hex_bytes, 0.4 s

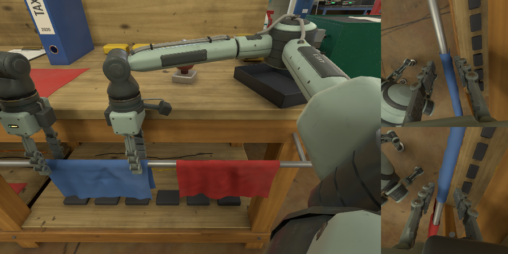R -134 354 357, 0 100 0, 0 0 100, 44. L -358 351 350, -7 100 0, 1 0 100, 44. Camera 1108, 0 58 82, 100 0 0

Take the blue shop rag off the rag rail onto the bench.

7FC7D87C28008008009EE80381C7EC8008008009DE
